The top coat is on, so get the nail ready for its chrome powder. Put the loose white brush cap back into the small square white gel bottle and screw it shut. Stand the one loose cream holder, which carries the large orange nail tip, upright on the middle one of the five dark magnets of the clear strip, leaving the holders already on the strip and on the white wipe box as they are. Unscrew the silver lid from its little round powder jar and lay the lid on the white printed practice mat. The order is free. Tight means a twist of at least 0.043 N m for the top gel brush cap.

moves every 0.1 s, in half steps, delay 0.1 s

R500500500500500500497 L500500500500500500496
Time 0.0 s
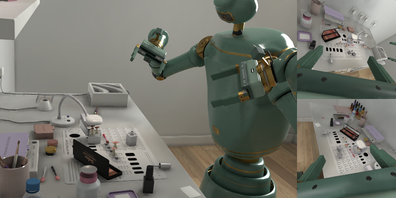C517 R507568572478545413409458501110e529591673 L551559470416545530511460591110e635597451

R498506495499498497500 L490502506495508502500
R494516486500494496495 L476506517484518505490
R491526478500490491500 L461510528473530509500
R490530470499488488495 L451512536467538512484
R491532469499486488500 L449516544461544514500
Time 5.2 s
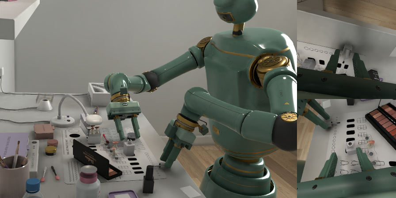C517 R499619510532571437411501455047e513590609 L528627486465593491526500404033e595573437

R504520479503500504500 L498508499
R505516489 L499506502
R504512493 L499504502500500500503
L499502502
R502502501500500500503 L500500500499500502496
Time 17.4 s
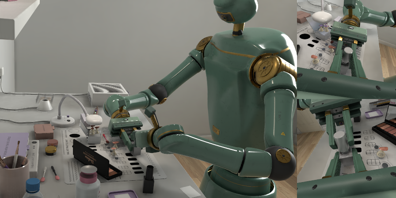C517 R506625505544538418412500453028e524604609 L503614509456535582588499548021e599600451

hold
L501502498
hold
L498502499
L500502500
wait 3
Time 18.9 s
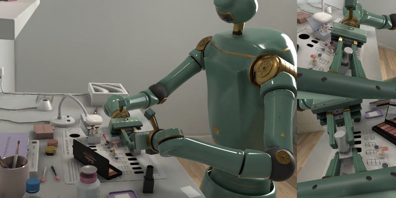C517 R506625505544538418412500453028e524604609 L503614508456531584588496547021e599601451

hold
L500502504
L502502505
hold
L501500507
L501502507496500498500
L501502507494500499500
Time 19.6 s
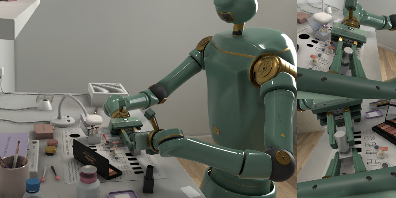C517 R506625505544537418412500453028e524604609 L503614509456531584588496548021e599602452

L502502505493500501500
L502502505493502501500
L501502503
hold
L502502501500500500500
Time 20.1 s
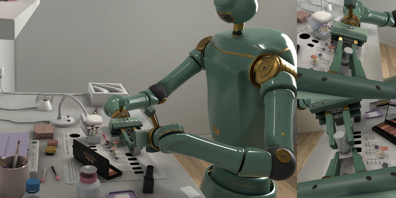C517 R506625506544538418412500453028e524604609 L503614509456536582588499548021e599600450

hold
hold
hold
hold
L500502500497498501500
L500502500495488502500
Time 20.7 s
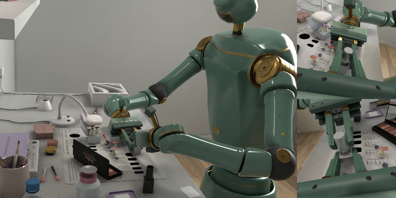C517 R506625505544538419412500453028e524604609 L503614509456536582588499548021e599600451

L500504500492476503500
L500504500492472503500
L501504498495474502500
L499502497497478501500
L499502497498482499500
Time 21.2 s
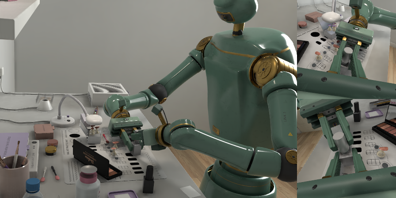C517 R506625505544538419412500453028e524604609 L503615509438538569576504565021e606600449

L500502496500484500500
L498502495500486500500
L498502495500486500500
L498502495499488502500
L500500496499490502500
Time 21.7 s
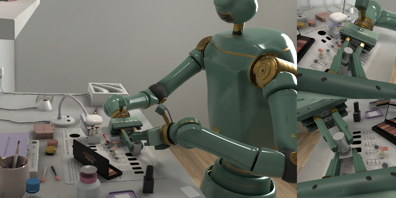C517 R506625505544538419412500453028e524604609 L503615508430538560566504575021e609601450

L500500496
hold
L499500497498498499500
hold
hold
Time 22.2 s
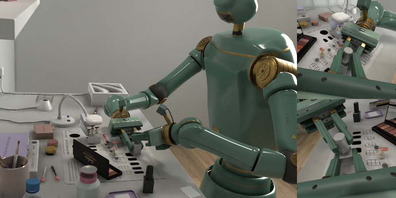C517 R506625505544538418412500453028e524604609 L503615508428538557563504577021e610602451

L499500497
L499502497504500500500
L501504498507500499500
L501504498507498499500
L500502500506498501500
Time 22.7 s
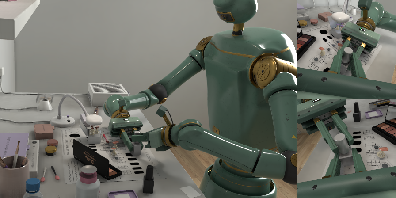C517 R506625505544538418412500453028e524604609 L503616508428537559563501577021e611602451

L500502500
L500502500
L500506500
hold
hold
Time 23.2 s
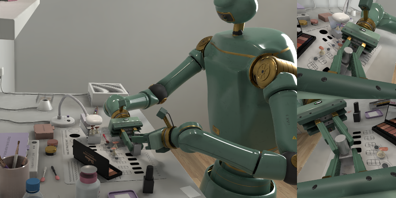C517 R506625505544538418412500453028e524604609 L503616508427534559563500578021e611603452

L500508500499500497500
hold
hold
L500500500500500500500
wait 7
L500500500500500500515
L500502500500500500508
L500504500499500497500
hold
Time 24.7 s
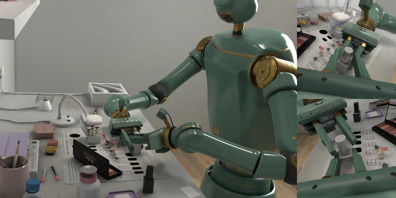C517 R506625505544538418412500453028e524604609 L503616508427534559563500578036e611603452

L500500500500500500507
hold
hold
hold
hold
L502500501493498492500
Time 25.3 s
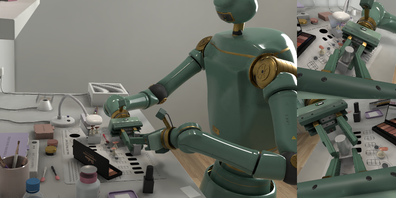C517 R506625505544538418412500453028e524604609 L503617508428535559563499578036e611603452

L504500502483498480500
L502498501476498472500
L503496499471498465500
L504494497469494460500
L504494496469488460500
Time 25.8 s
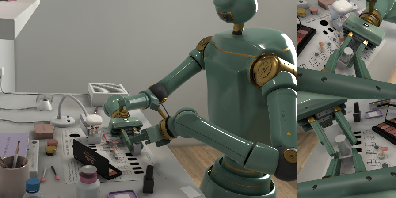C517 R506625505544538418412500453028e524604609 L503617508436558551562500579036e602598448

L504494497473472457500
L503494499476450454500
L502494501481434454500e389438515
L502494501484424452500e385406515
L504496500492420449500e396400524
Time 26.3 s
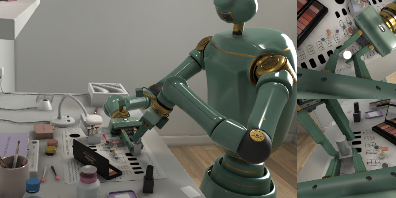C517 R506625505544538418412500453028e524604609 L503616508456589514529499596036e577586450

L504496500501416449500e415414531
L503494499507410454500e440438530
L502494501514408464500
L502498501514406478500
L502500501507402490500e494510508
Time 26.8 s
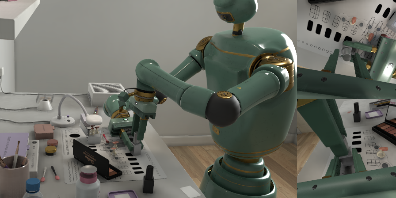C517 R506625505544538418412500453028e524604609 L504615507496600498449500586036e557568457

L502500501501398498500e497502501
L500500500497398501500e500500500
L500500500499408502500e500496500
L502500501500424500500
L500498500500452500500
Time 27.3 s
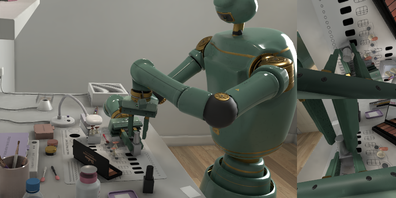C517 R506625505544538418412500453028e524604609 L504615507500600500400500510036e556569458

hold
L502500501500498500500
hold
L500498500500500500464
L500498500
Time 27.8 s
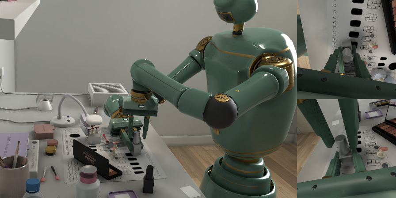C517 R506625505544538418412500453028e524604609 L504615507500600500401500488036e556570458

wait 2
L502500501
L502502501
L502504501
hold
L502504501500502500500
L502504501500532500500
L502502501500576500500
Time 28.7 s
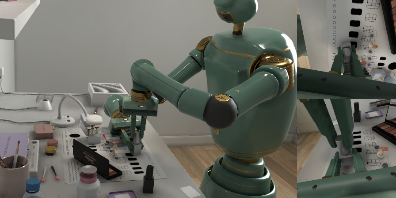C517 R506625505544538418412500453028e524604609 L504615507500600500401500488018e556570458

L502502501500602500500
L502502501500606500500
L502502501500606500500
L502502501500606500500
L502502501500606500500
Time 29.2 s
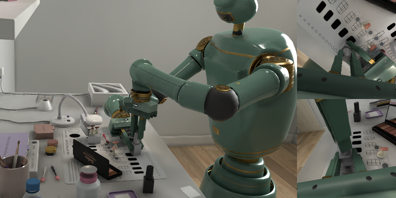C517 R506625505544538418412500453028e524604609 L504615507501600500428501570018e556563457

L502502501502608501500
L502502501502608501500
L502502501502608501500
L502502501500606500500
L503502499500608500500
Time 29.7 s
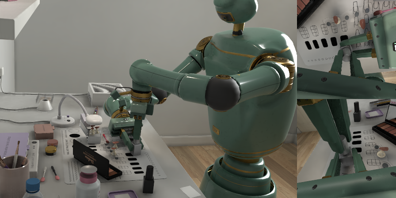C517 R506625505544538419412500453028e524604609 L504616507500600499521500598018e555557456

L503502499501606498500
L503502499501606498500
L503502499500608500500
L503504499500608500500
L502502501500606500500
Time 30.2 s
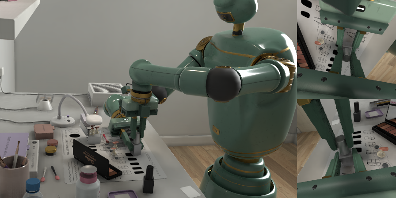C517 R506625505544538419412500453028e524604609 L504616508500600499594500533018e555551456

L502502501500606500500
L500502500500608500500
L501502498500608500500
L501502498500606500500
L500502500500606500500
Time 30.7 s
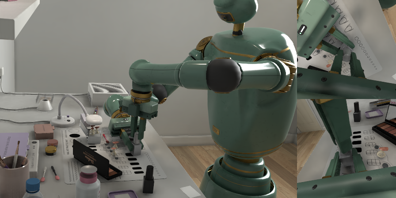C517 R506625505544538419412500453028e524604609 L505616508500600500578500437018e554545457

L500502500500606500500
L502502501502606501500
L502502501502576501500
L502502501500530500500
hold
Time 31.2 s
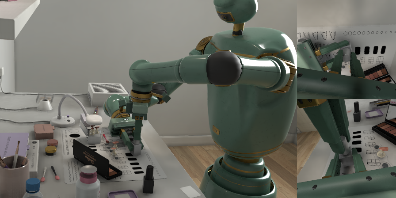C517 R506625505544538419412500453028e524604609 L505616507500600500497500400018e554541458

hold
L500500500500500500500
hold
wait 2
L502500501500500500514
L502500501500500500509
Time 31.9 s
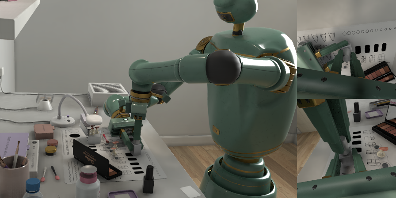C517 R506625505544538418412500453028e524604609 L505616507500600499494499400018e553541459

L500498500
hold
L500498500502492501500
L502500501502454501500
L502502501500416500500
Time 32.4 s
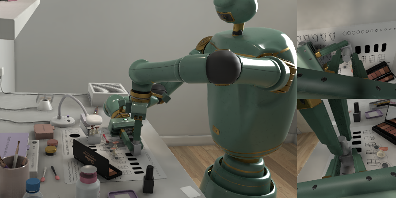C517 R506625505544538418412500453028e524604609 L505616507500600500496500400027e554541459

L500502500500400500500
L500500500499398502500
L502500501499398502500
L500498500500398500500
L503500499500398500500
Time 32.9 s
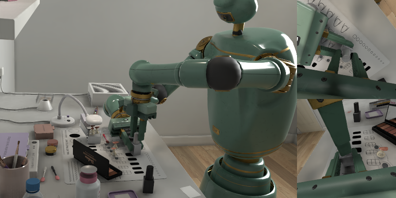C517 R506625505544538418412500453028e524604609 L505616508500600499576500435027e554545457

L500500500500400500500
L502500501500398500500
L500498500499396502500
L500498500499400502500
L502500501500400500500
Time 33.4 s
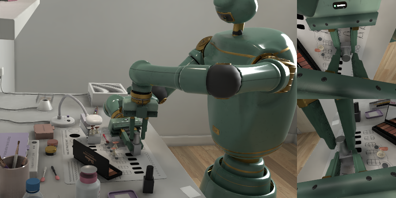C517 R506625505544538418412500453028e524604609 L504616508500600499596500527027e555550457

L502500501500398500500
L500500500500398500500
L500500500500398500500
L500498500500398500500
L502498501498396499500
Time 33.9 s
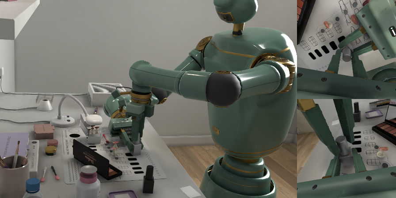C517 R506625505544538418412500453028e524604609 L504616507501600500532500595027e555555456

L502500501498398499500
L501500503499398502500
L500500500499406502500
L500498500500442500500
hold
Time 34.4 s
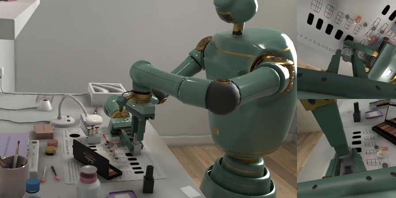C517 R506625505544538418412500453028e524604609 L504616507500600500440500580027e556560456

L502500501500498500500
L502500501500500500473
hold
hold
hold
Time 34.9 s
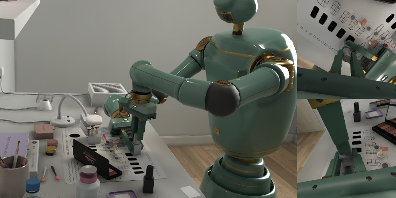C517 R506625505544538418412500453028e524604609 L504616507501600500433500574019e556561456

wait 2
L500498500500540500500
L500500500500582500500e498488499
L500500500500594500500
L501500498500594500500
L500500500500594500500
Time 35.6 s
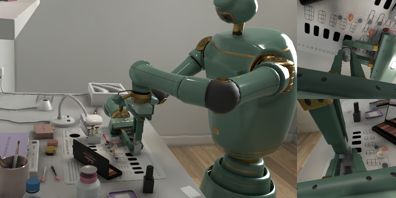C517 R506625505544538418412500453028e524604609 L504616507501600500476500597019e555558456

L500500500501594503500
L500500500502594501500
L500500500500594500500
L502500501500596500500
L502500501502594501500
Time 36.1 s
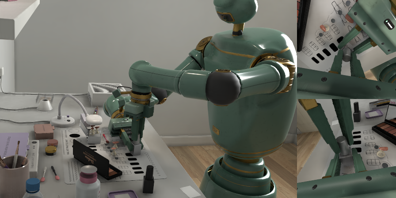C517 R506625505544538418412500453028e524604609 L504617507501600499562500579019e555553456

L502500501502594501500
L501500503500594500500
L501498503500594500500
L501500503502592501500
L502500501502570501500
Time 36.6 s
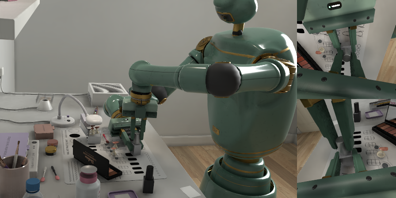C517 R506625505544538418412500453028e524605609 L504617507500600499600500500019e554548457

L502498501500548500500
L502498501500538500500
L502498501500536500500
L502498501500536500500
L502498501500534500500
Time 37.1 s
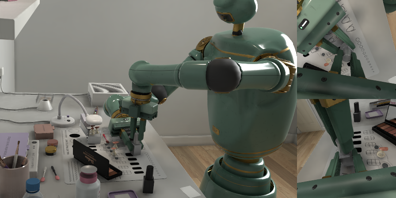C517 R506625505544538418412500453028e524604609 L504617507500600499587500451019e554546457

L502498501500524500500
L502498501502516501500
R502498501500500500500 L502498501500498500500
hold
hold
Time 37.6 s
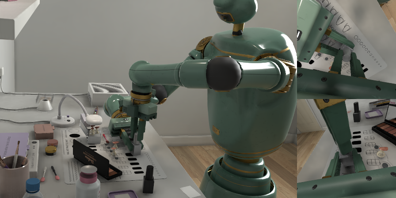C517 R506625505544538418412500453028e524605609 L504617507500600499577500437019e554545458

hold
hold
R500500500500500500517 L500500500500500500517
R499498502
R494490512 L503494499
R486482527 L502490501500498500500
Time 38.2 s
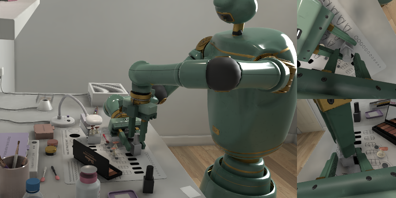C517 R505624506544538419412500453045e524604609 L504617507500600500578500438036e554545458

R480468548504504502500 L502486501500490500500
R475458568507510504504 L500482500500476500500
R474456574512520504500 L502480501500450500500
R476458573516530504500 L501480503502426501500
R480466566518538505500e505504574 L498480504502418501500
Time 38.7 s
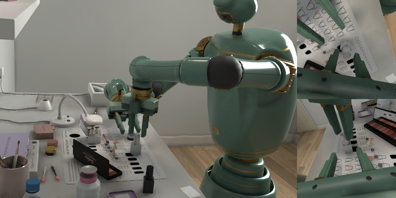C517 R499615522533545417407501464049e520604624 L504612508500600500593500463036e554544457

R483472561519542503503e510504564 L496482503500416500500
R484478559520544501500 L487488509500414500500
R484482557520546501500 L475494514502416501500
R485484555519548498500 L470498516502416501500
R484486557520548497500 L467498517500414500500
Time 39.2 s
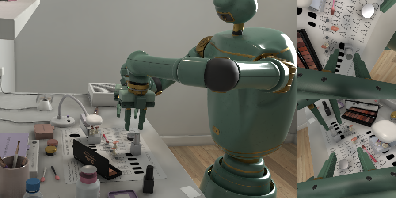C517 R494608538497560420400501505052e522604642 L500609510499600501591500542036e553546458

R484488557521548495500 L470498516499416502500
R484490554520548492500 L470498516501416503503
R484492554521548490500e476462517 L470500516501414503500
R484494554522546488500e465442520 L470504516499414502494
R483496556522546488500e464434518 L476514512499414502500
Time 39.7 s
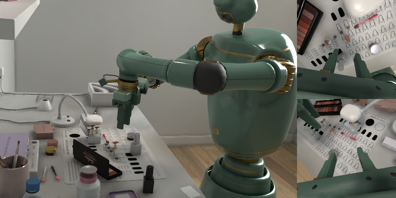C517 R489605554469575441413503550052e519597650 L491609514498600500531500595039e547549465

R485496553519544489500e465434511 L482524509499418502500
R488496541516536490500e471440508 L489530504499426502500
R491498531513528493500e479452503 L495534502501438503500
R496498516506514496500e488474501 L499528502501464503500
R500500504503504499500 L502520501
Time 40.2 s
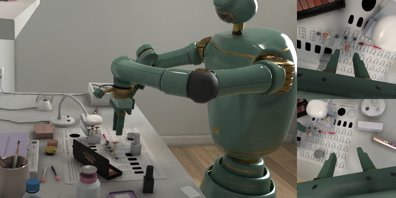C517 R485605565459584465435500576052e511581654 L487617516498600499464500593033e544557470

hold
L501502498
hold
hold
L502516501500500500503
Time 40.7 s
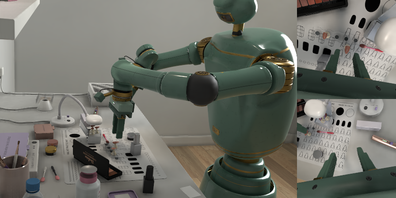C517 R485605565459585466436499577052e510580653 L487619515497600499462500593033e544559470

L503532504500500500497
L501534503
L500528500
L502526501
L502524501
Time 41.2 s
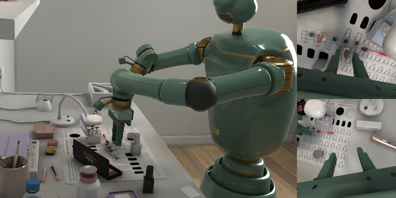C517 R485605565459585466436499577052e510580653 L487627516498600499462500593030e544563471

L500514500
L501504498499500502503
hold
L500498500500500500495
L500498500
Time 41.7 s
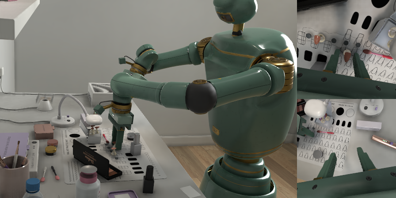C517 R485605565459585466436499577052e510580653 L487630516497600498462500593032e545565471

hold
hold
L502500501
L502502501
L502502501
L502502501
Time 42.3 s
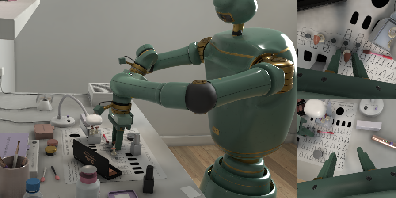C517 R485605565459585466436499577052e510580653 L487630516497600499462500593028e545565471

L500502500
L500502500
hold
L500502500
L500504500
L500498500
hold
